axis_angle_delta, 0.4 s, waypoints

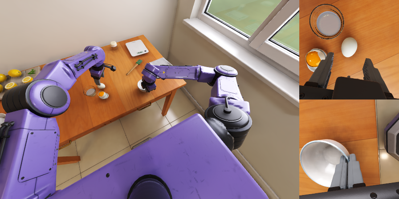R 457 -204 814, 19 0 -98, -98 1 -19, 5. L 656 56 860, 18 25 -95, 82 -58 0, 61. Camera 108 -32 1389, 42 -22 -88, -47 -88 0

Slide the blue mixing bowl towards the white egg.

right position: -0.2 6.1 0.6; rotation: -0.28 -0.92 0.26 0.2; gripper: 0.0
left position: 0.0 0.0 0.0
